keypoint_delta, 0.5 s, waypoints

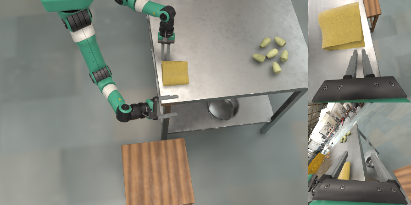R 101 1401 587, 90 33 28, -4 71 -71, 74. L 64 1480 882, -1 91 -41, -100 0 2, 13. Base. Camera 2316, 0 92 39, 100 -1 0

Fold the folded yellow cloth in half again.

R500500500 L502489487503488479503488480 B500500500
